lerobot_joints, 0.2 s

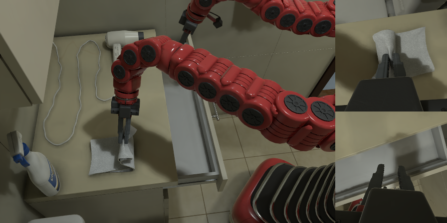R joints 18 27 -28 10 -11 -35 10, 711 59 270, 29 11 -95, 36 -93 0, 26. L joints 47 33 -22 -2 -20 -33 124, 629 469 215, -18 44 -88, 78 61 15, 8. Torso joints 601. Camera 249 730 992, 35 -45 -82, -79 -61 0
{"right_j1.pos": 18.3, "right_j2.pos": 27.5, "right_j3.pos": -27.7, "right_j4.pos": 9.6, "right_j5.pos": -11.1, "right_j6.pos": -35.3, "right_j7.pos": 10.1, "right_grip.pos": 32, "left_j1.pos": 47.4, "left_j2.pos": 33.4, "left_j3.pos": -21.7, "left_j4.pos": -1.6, "left_j5.pos": -20.4, "left_j6.pos": -33.1, "left_j7.pos": 123.6, "left_grip.pos": 9, "t1.pos": 601.2}

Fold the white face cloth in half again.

{"right_j1.pos": 18.3, "right_j2.pos": 27.4, "right_j3.pos": -27.8, "right_j4.pos": 9.6, "right_j5.pos": -11.3, "right_j6.pos": -35.3, "right_j7.pos": 10.0, "right_grip.pos": 32, "left_j1.pos": 39.8, "left_j2.pos": 31.4, "left_j3.pos": -15.3, "left_j4.pos": -1.5, "left_j5.pos": -27.8, "left_j6.pos": -29.3, "left_j7.pos": 119.0, "left_grip.pos": 7, "t1.pos": 602.5}
